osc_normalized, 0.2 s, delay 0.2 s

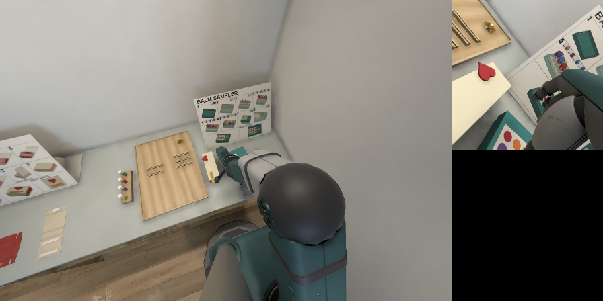R 50 544 91, 9 13 -99, -13 98 12, 72, tips 15 -12 123, 15 106 124, 6 44 75. Base. Head 72 62. Camera -38 234 802, 15 44 -88, 95 -32 0

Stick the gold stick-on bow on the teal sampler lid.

[0.000, 0.000, 0.000, 0.000, 0.000, 0.000, -0.50, 0.000, 0.000, 0.000, 0.000, 0.000, 0.000, 0.000, 0.000, 0.000, -0.363, 0.000, -0.002, 0.000, 0.000]
